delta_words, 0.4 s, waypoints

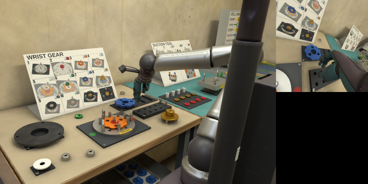R 17 404 1034, -4 100 7, -11 -7 99, 16, tips 15 31 124, 24 63 126, 7 62 126, -10 40 66, -22 39 60. Base. Camera 1338, 2 34 94, 100 -5 0

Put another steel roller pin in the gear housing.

R right 111 down 4 away 93 tipright 1 close 1t500500500i500500500m500500500r500499499l500500500 B500500500
